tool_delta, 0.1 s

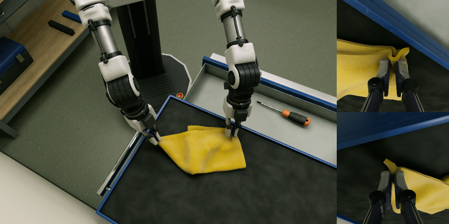R -82 756 321, 29 93 -25, 66 -1 75, 4. L 163 781 350, -4 95 -32, 99 7 9, 8. Camera 1766, -5 88 48, 100 5 0

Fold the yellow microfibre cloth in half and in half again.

R499500499500500500496 L501500502500500500499
